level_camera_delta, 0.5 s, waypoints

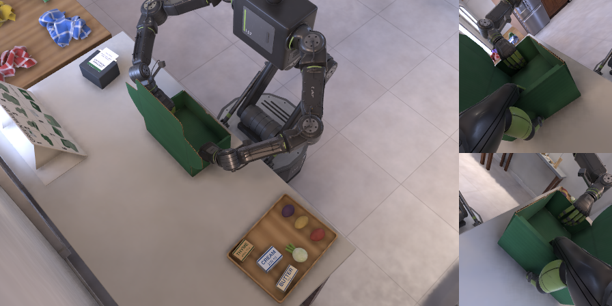R -235 1706 1165, -1 100 -2, 78 0 -62, 7, tips 18 35 124, 20 58 125, 5 56 124, -12 53 120, -27 57 108. L -51 1699 952, -7 99 7, 65 10 -75, 3, tips 19 -40 122, 28 -58 124, 4 -59 123, -12 -60 121, -28 -61 108. Base. Camera 2506, 1 87 50, 100 -1 0

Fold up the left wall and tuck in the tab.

R500426501500500500533t497483500i500514500m500516500r500516501l500516501 L499510500490500491497t501467481i492520490m500507496r500506498l501501500 B500500500
